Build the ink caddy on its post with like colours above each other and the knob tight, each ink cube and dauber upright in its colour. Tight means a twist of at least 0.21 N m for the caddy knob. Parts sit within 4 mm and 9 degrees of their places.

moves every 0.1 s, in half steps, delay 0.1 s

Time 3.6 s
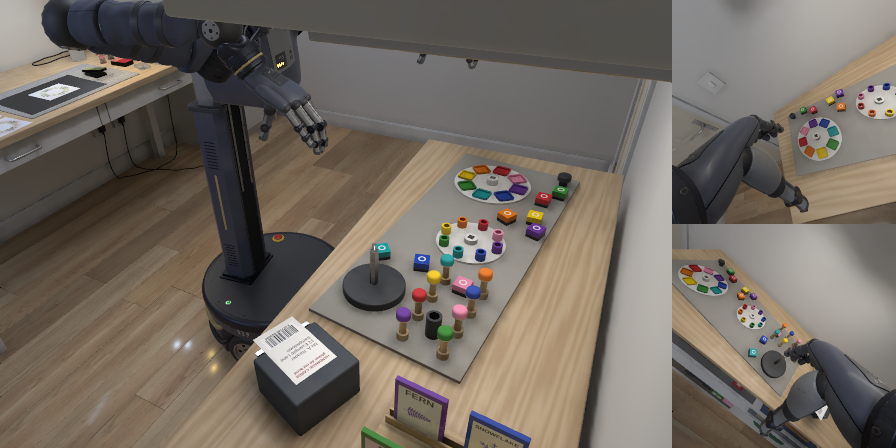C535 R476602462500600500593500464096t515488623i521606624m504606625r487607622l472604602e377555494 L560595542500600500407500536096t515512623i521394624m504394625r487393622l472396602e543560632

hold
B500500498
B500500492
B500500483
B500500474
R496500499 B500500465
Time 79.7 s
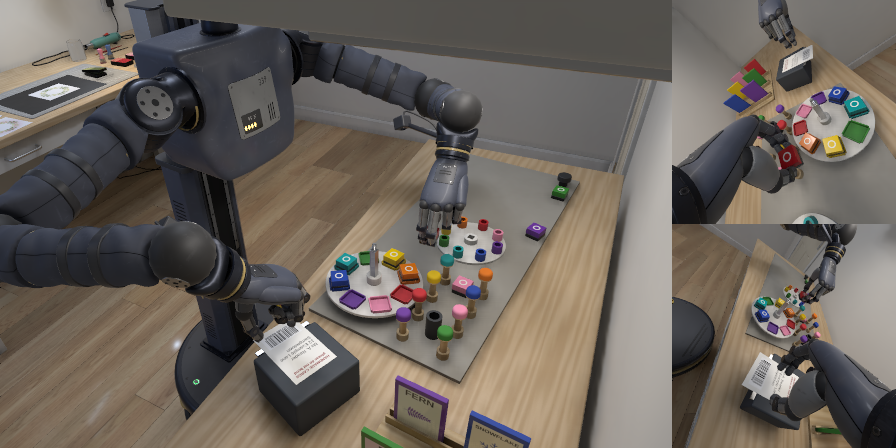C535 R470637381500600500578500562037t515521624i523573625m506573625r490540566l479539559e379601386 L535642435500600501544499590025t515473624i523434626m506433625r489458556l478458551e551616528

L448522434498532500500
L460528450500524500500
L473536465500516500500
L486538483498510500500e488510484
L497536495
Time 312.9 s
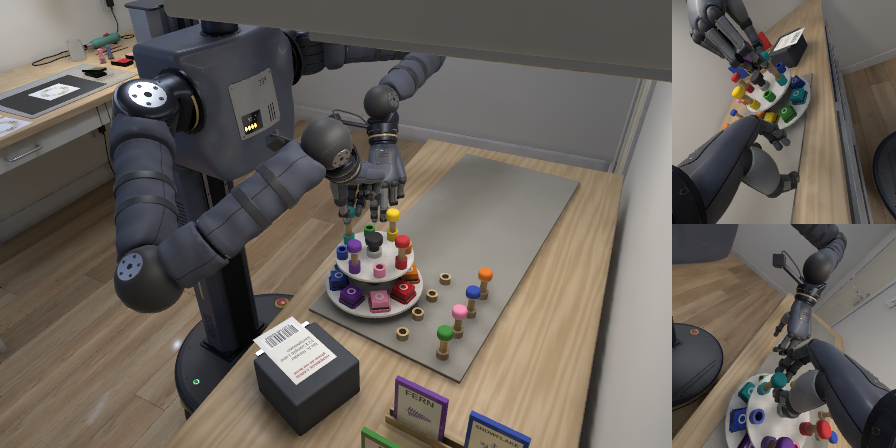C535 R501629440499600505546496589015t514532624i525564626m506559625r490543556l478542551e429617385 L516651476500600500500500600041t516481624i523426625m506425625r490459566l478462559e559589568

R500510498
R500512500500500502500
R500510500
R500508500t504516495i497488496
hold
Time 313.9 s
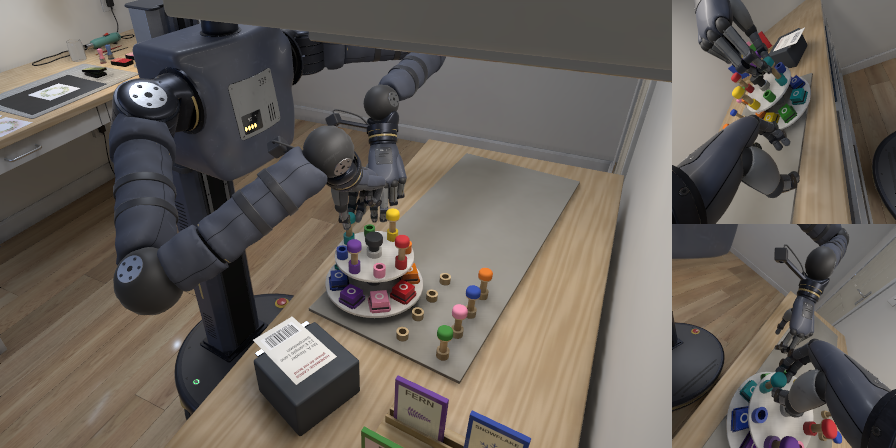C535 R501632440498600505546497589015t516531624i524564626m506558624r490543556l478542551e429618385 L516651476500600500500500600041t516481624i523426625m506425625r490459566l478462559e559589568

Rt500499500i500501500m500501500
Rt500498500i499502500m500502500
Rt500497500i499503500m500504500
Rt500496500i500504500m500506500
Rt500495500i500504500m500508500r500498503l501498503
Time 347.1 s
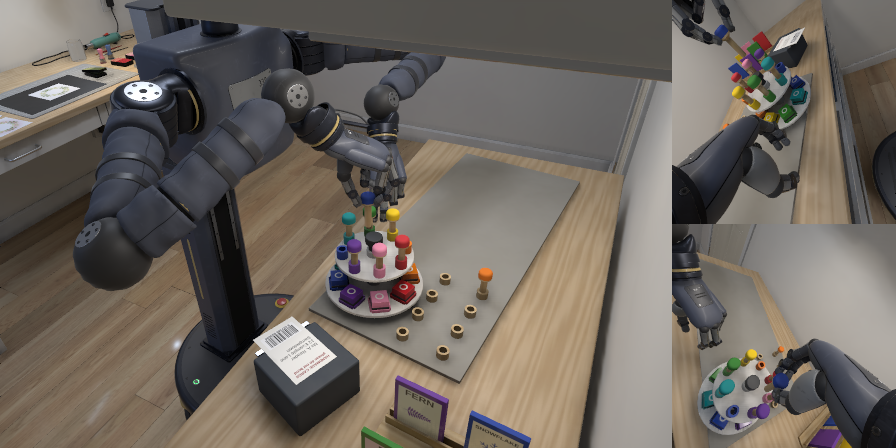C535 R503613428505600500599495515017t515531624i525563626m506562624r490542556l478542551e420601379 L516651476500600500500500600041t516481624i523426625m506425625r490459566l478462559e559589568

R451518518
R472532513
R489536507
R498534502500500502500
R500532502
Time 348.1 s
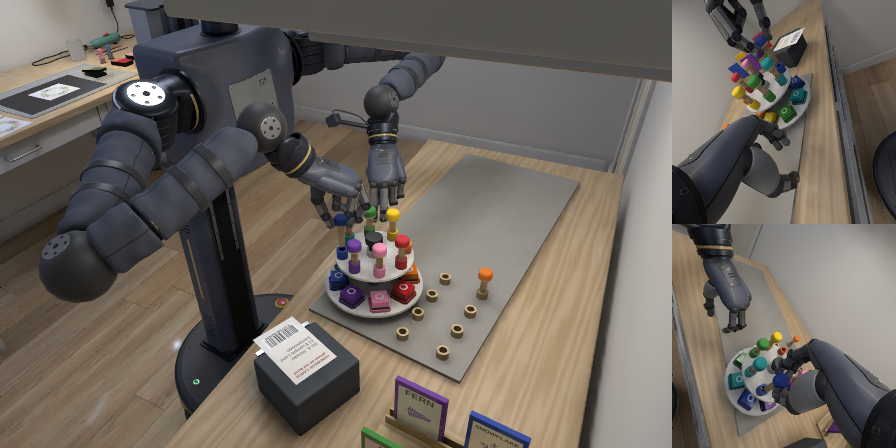C535 R496626430504600501599496515017t515531624i524563626m506562625r490543556l478542551e410606380 L516651476500600500500500600041t516481624i523426625m506425625r490459566l478462559e558589568

hold
hold
R500500500502500500500
hold
hold
R500500498502500498500
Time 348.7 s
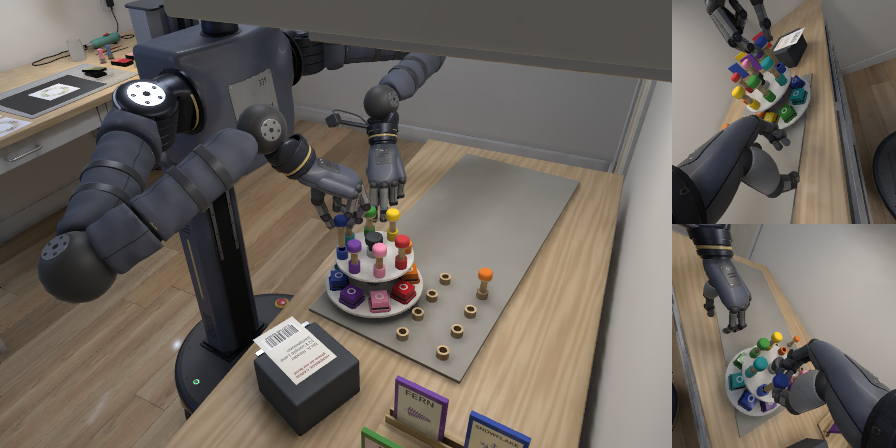C535 R496626430504600502599496515017t515531624i524563626m506562625r490543556l478542551e410606380 L516651476500600500500500600041t516481624i523426625m506425625r490459566l478462559e559589568

hold
hold
R500500500502500500500
hold
R500500498502500498500
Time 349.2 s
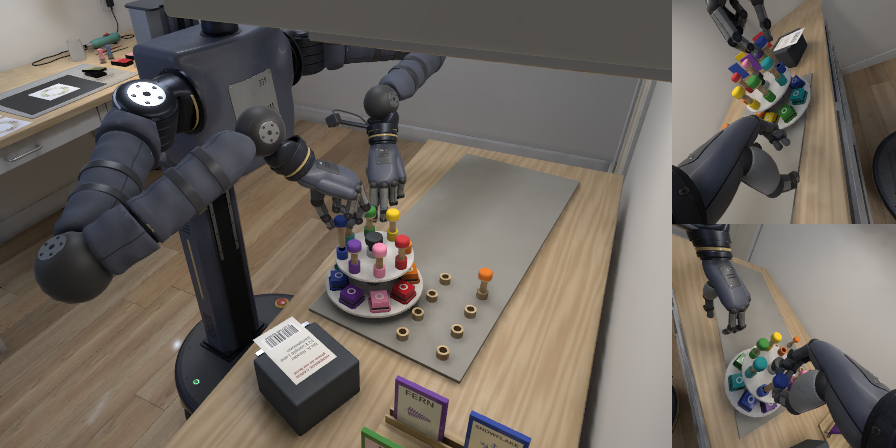C535 R496626430505600503599495515017t515531624i524563626m506562625r490543556l478542551e408606380 L516651476500600500500500600041t516481624i523426625m506425625r490459566l478462559e559589568

R500500498502500498500
R500502500
R502504500
R502508500
R502508498
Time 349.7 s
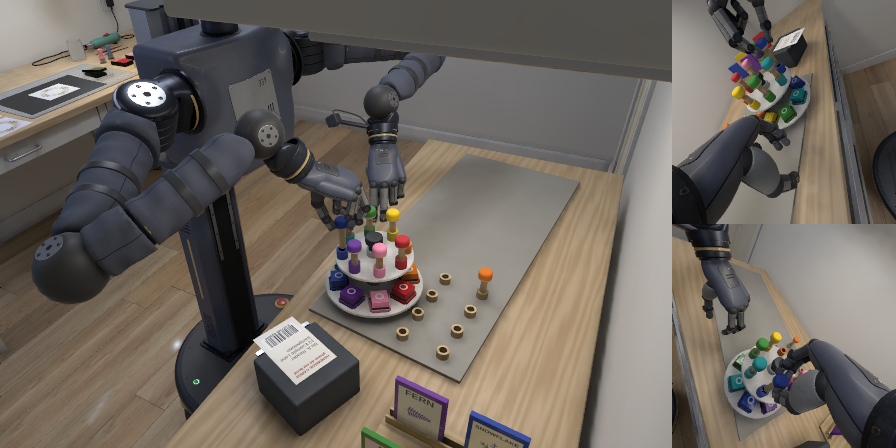C535 R496627430506600504599493515017t515531624i524563626m506562625r490543556l478542551e407607380 L516651476500600500500500600041t516481624i523426625m506425625r490459566l478462559e559589568

R500510498
R498508500
R498510500
hold
Rm500496499
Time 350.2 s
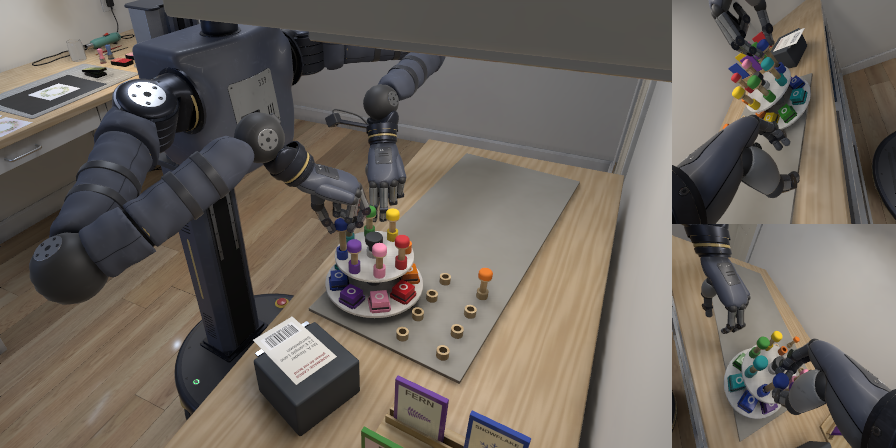C535 R496628430507600504599493515017t515531624i524563626m506562624r490543556l478542551e406607380 L516651476500600500500500600041t516481624i523426625m506425625r490459566l478462559e558589568

hold
hold
R500506500
R500502500
R500500500
R498498500
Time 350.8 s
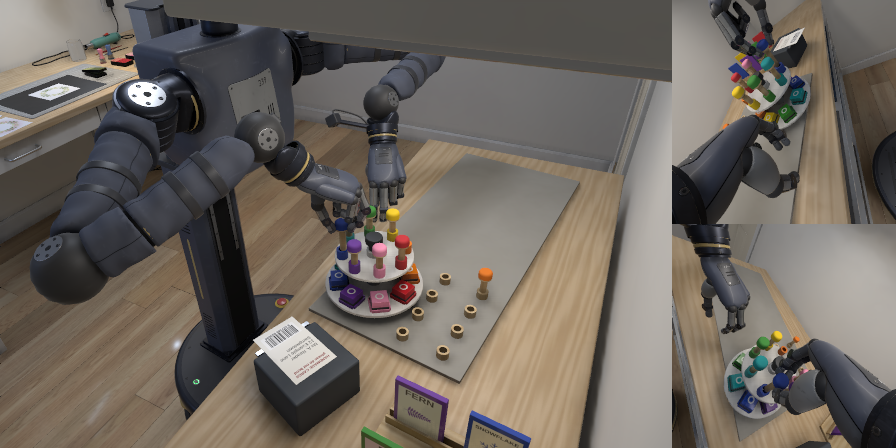C535 R496628430506600504599493515017t515531624i524563626m506562625r490543556l478542551e407607380 L516651476500600500500500600041t516481624i523426625m506425625r490459566l478462559e559589568

R496498501502500500500
R496498501
hold
hold
hold
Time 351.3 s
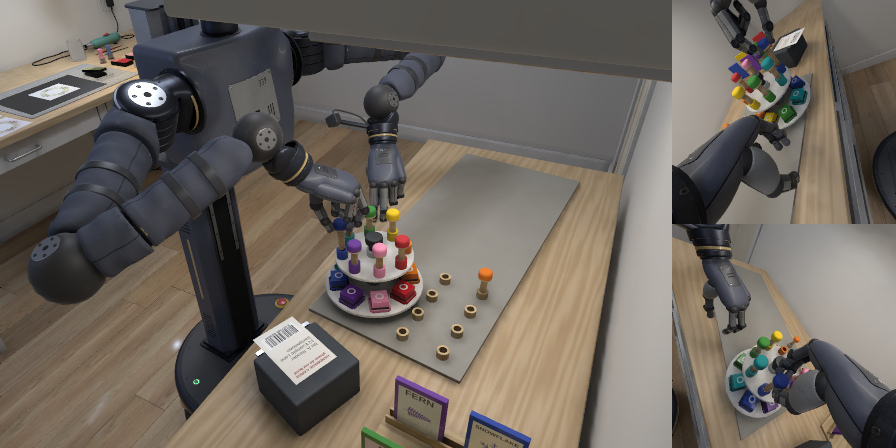C535 R496627430506600505599493515017t515531624i524563626m506562625r490543556l478542551e406607380 L516651476500600500500500600041t516481624i523426625m506425625r490459566l478462559e559589568

hold
R502500500
hold
hold
R500500502
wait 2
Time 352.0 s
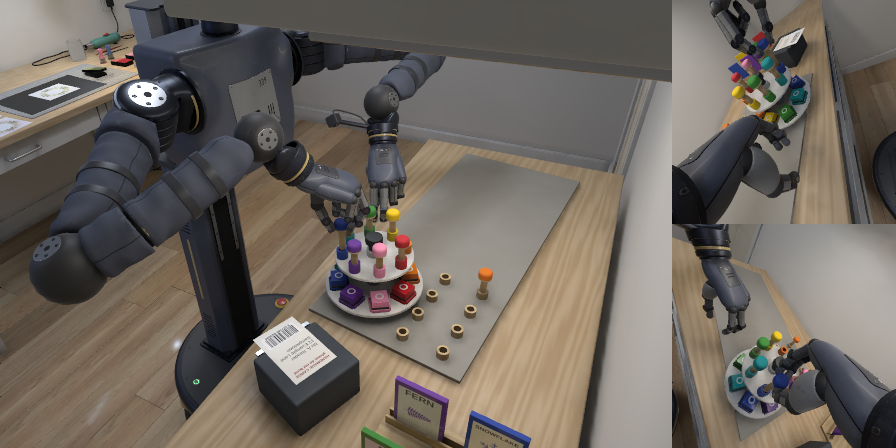C535 R496627430506600505599493515017t515531624i524563626m506562625r490543556l478542551e406607380 L516651476500600500500500600041t516481624i523426625m506425625r490459566l478462559e559589568

R500502498
hold
R500504498
R500506500
R500506500
R500504500
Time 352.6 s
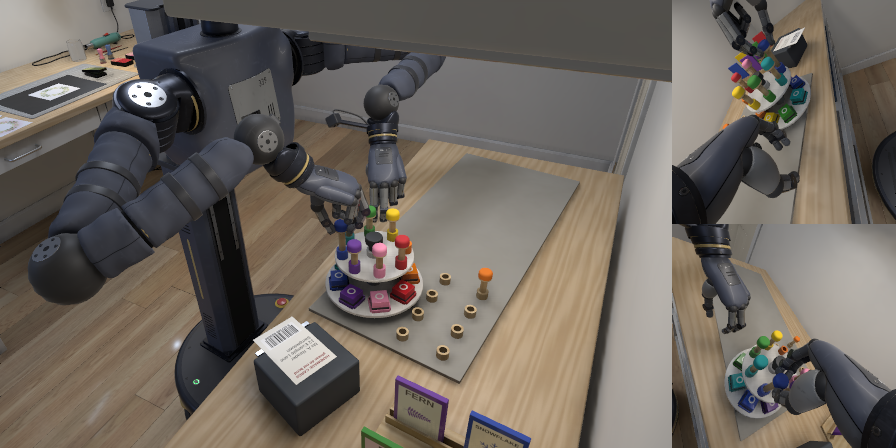C535 R496628430507600505599493515017t515531624i524563626m506562625r490543556l478542551e406607381 L516651476500600500500500600041t516481624i523426625m506425625r490459566l478462559e559589568

hold
hold
hold
R498504502
R498506502
R500508502
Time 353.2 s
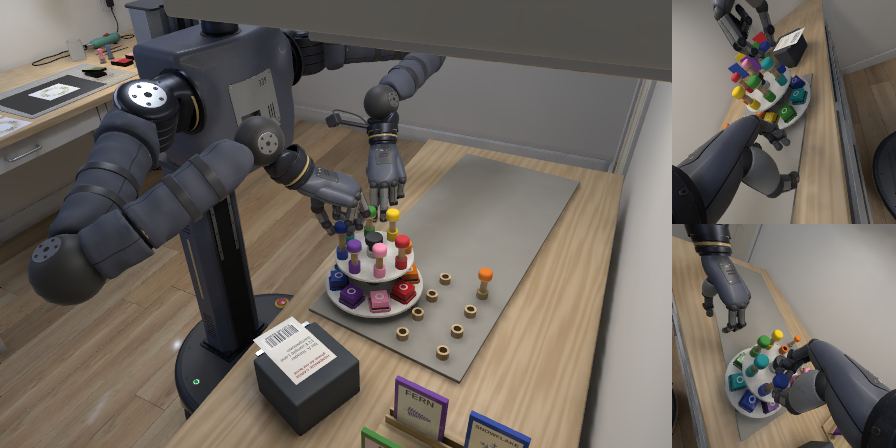C535 R496629430506600505599493515017t515531624i524563626m506562625r490543556l478542551e406607381 L516651476500600500500500600041t516481624i523426625m506425625r490459566l478462559e559589568

R500510502
R500510502
R502510500
R502510500
R500508500
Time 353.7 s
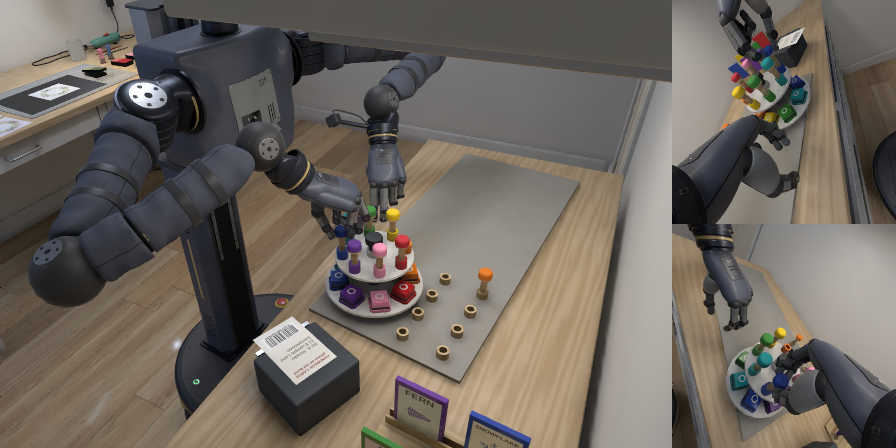C535 R496632430506600505599493515017t515531624i524563626m506562625r490543556l478542551e405609381 L516651476500600500500500600041t516481624i523426625m506425625r490459566l478462559e559589568

hold
Rt502517495m500495498
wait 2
Rt501509498i499494498m500497499
Rt501500500i500499500m500500501
Rt500499500i500502500m500502500
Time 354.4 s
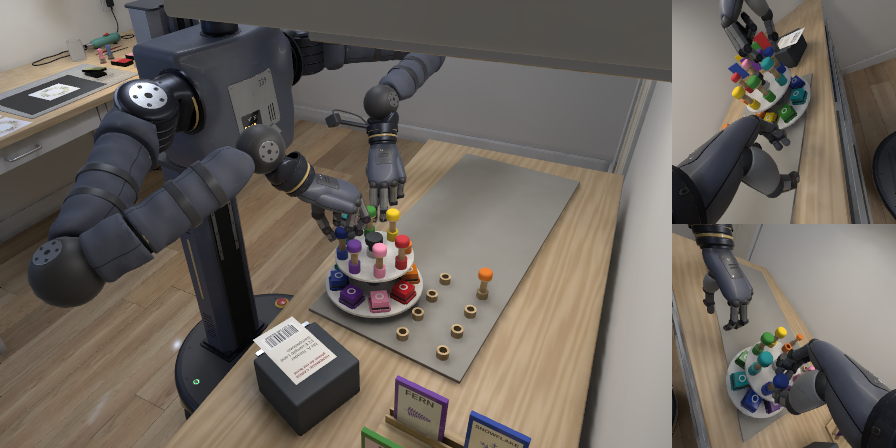C535 R496632430507600505599493515018t514530624i524563626m506562625r490543556l478542551e405609381 L516651476500600500500500600041t516481624i523426625m506425625r490459566l478462559e559589568

Rt500498500i500503500m500503500
Rt500497500i500504500m500504500
Rt500495500i500505500m500505500r500499502l500499501
Rr500500504l501497503
Rr500499503l501498505
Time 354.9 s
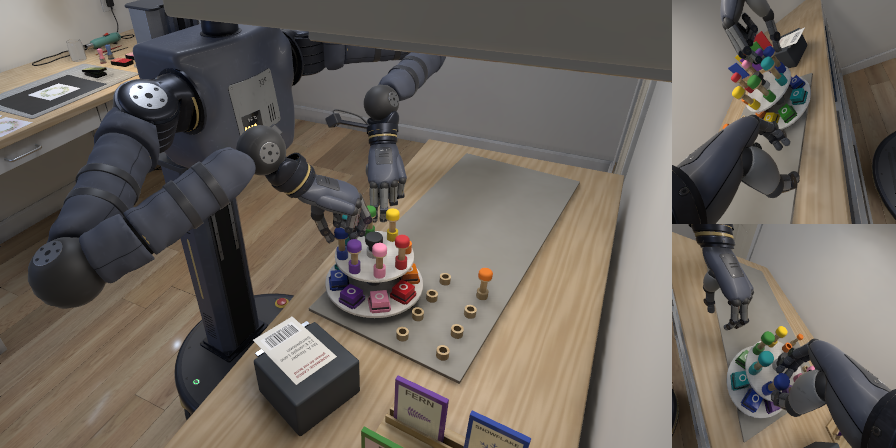C535 R496633430506600505599493515028t514525625i524569626m506568625r490542557l478541551e405609381 L516651476500600500500500600041t516481624i523426625m506425625r490459566l478462559e558589568

Rm500501500r500498506l500499503
Rr500498505l500500502
Rr500499505l500500502
Rt501500500r500500502
Rr500500502l500500502
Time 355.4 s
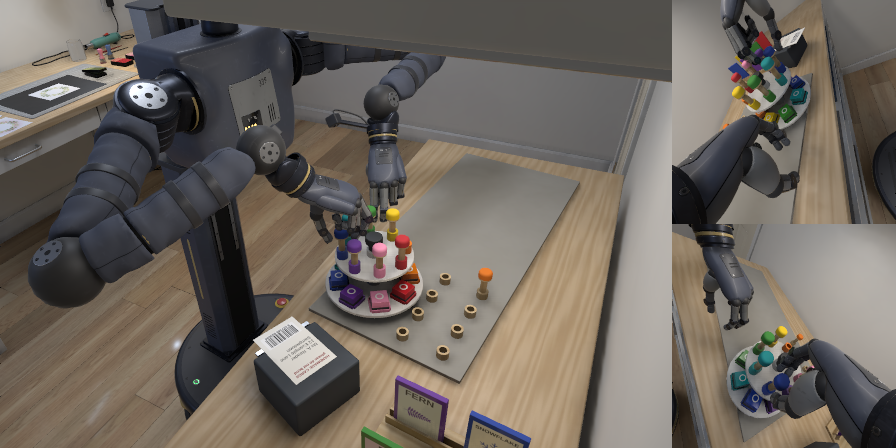C535 R496633430506600505599493515031t515524625i524570626m506569625r490540565l478539557e405609381 L516651476500600500500500600041t516481624i523426625m506425625r490459566l478462559e559589568

Rl500500502
hold
R500496500l501500502
R500490500
R500480500
R500472502
R509468504
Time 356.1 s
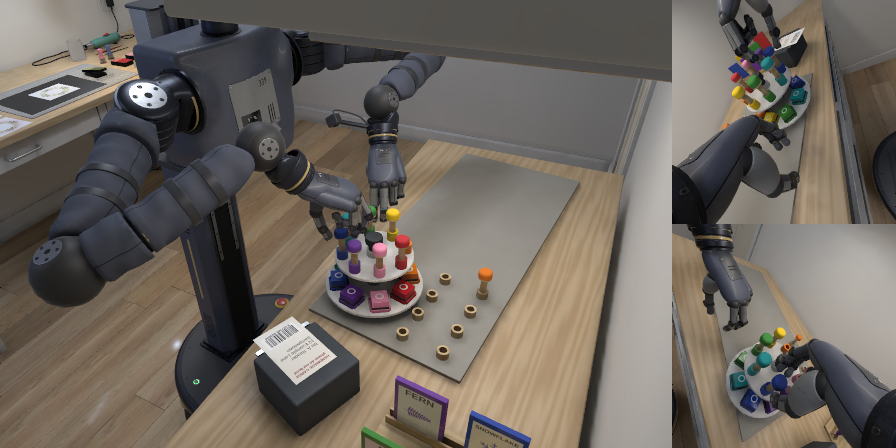C535 R496630430506600505599493515031t515524625i524570626m506569625r490540566l479539560e406607381 L516651476500600500500500600041t516481624i523426625m506425625r490459566l478462559e559589568

R525470500
R544480496498500500500
R564494493
R578500492498500502500
R588496492
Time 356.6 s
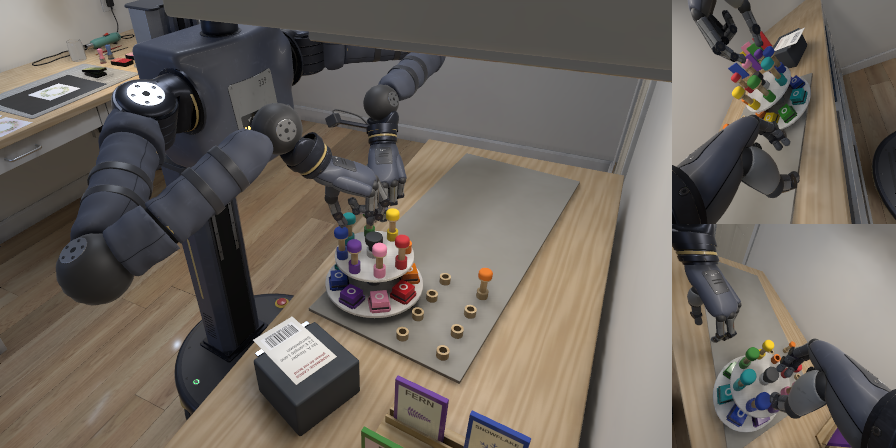C535 R507625429506600504599494515031t515524625i524570626m506569625r490540566l479539560e421608381 L516651476500600500499500600041t516481624i523426625m506425625r490459566l478462559e559589568

R594494491498500500500e581494514
R592498491
R588504492496502499500
R587512492
R581522494498500498500
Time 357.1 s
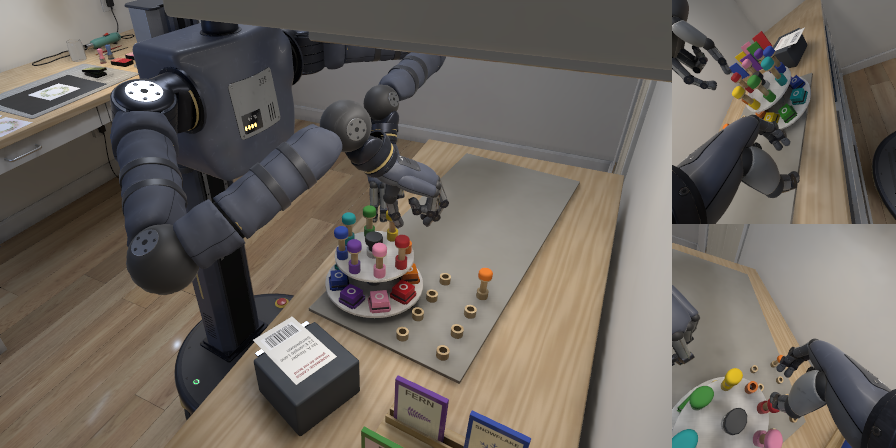C535 R531625427504600502599496515031t515524625i524570626m506569625r490540566l479539560e442607386 L516651476500600500500500600041t516481624i523426625m506425625r490459566l478462559e559589568

R573530496
R563540496
R556546493
R550550493
R550552493498500500500
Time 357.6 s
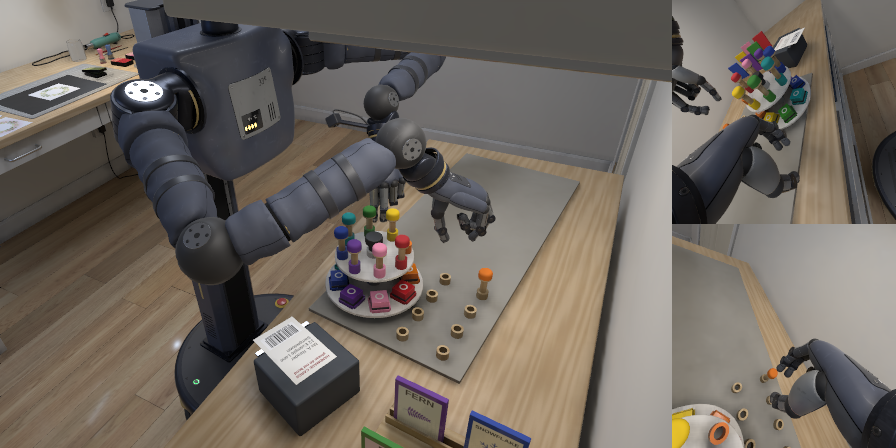C535 R549634425504600502599496515031t515524625i524570626m506569625r490540566l479539560e453611393 L516651476500600500500500600041t516481624i523426625m506425625r490459566l478462559e559589568

R546552496
R543548498
R532544497
R518538498
R506534501
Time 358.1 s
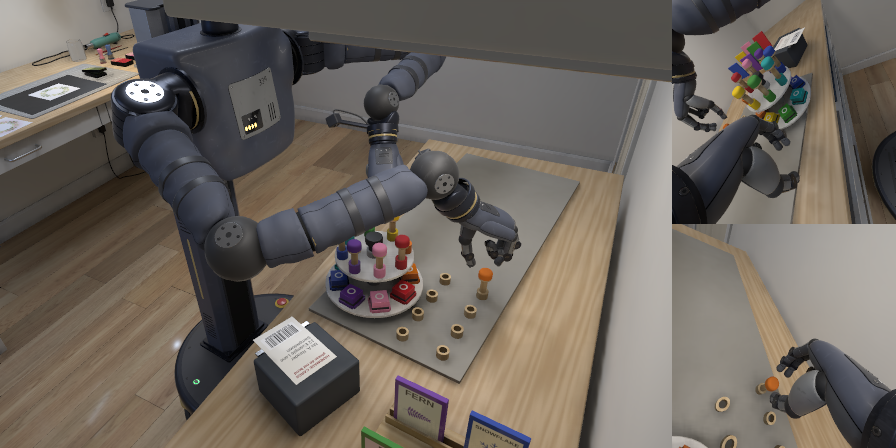C535 R560647424504600501599496515031t515524625i524570626m506569625r490540566l479539560e459615398 L516651476500600500500500600041t516481624i523426625m506425625r490459566l478462559e559589568

R501528504
R500522502
R500518500
R500514500
hold
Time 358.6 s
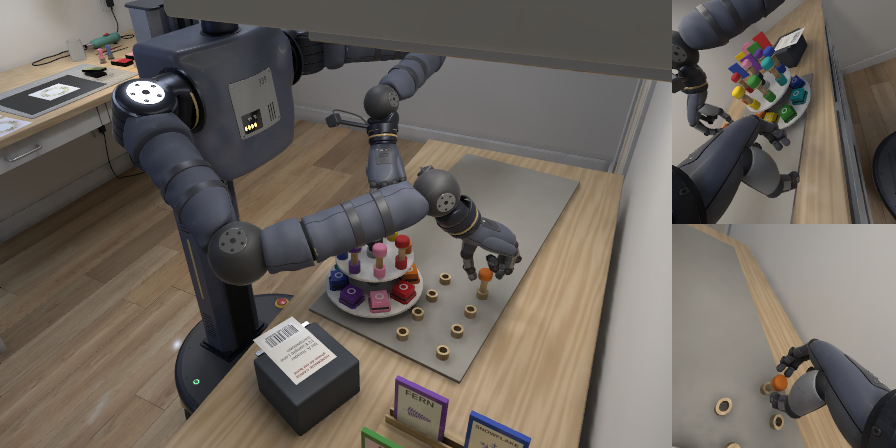C535 R560654424504600501599496515031t515524625i524570626m506569625r490540566l479539560e458618399 L516651476500600500500500600041t516481624i523426625m506425625r490459566l478462559e558589568

hold
hold
Rt500506500i500494500m500495500
hold
Ri500493500m500495500
Rt500505500i500493500m500495500
